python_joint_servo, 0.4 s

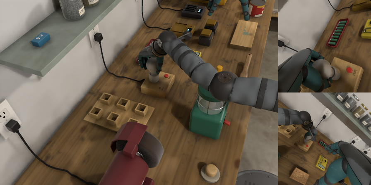R joints 121 42 -74 115 -89 103 -107, 392 -105 341, 0 0 -100, 100 0 0, 96, tips 15 -12 123, 21 106 124, 4 106 125, -13 107 122, -28 104 102. L joints 84 5 -79 43 74 -56 3, 630 -19 106, 1 3 -100, -82 57 1, 37, tips 15 -22 123, 21 -74 125, 5 -73 125, -12 -68 122, -27 -70 109. Torso joints 781. Camera 306 705 786, 34 -61 -72, -90 -42 -7
right.servo_j([2.114, 0.728, -1.296, 2.003, -1.556, 1.790, -1.875])
right.gripper.move(0.096)
right.move_thumb(0.015, -0.012, 0.123)
right.move_index(0.021, 0.106, 0.124)
right.move_middle(0.004, 0.106, 0.125)
right.move_ring(-0.013, 0.107, 0.122)
right.move_little(-0.028, 0.104, 0.102)
left.servo_j([1.465, 0.079, -1.372, 0.744, 1.294, -0.979, 0.047])
left.gripper.move(0.037)
left.move_thumb(0.015, -0.022, 0.123)
left.move_index(0.021, -0.074, 0.125)
left.move_middle(0.005, -0.073, 0.125)
left.move_ring(-0.012, -0.068, 0.122)
left.move_little(-0.027, -0.070, 0.109)
torso.move(0.781)

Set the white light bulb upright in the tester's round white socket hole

left.gripper.move(0.042)
left.move_thumb(0.015, -0.019, 0.124)
left.move_index(0.021, -0.077, 0.125)
left.move_middle(0.004, -0.076, 0.125)
left.move_ring(-0.012, -0.070, 0.122)
left.move_little(-0.027, -0.074, 0.109)
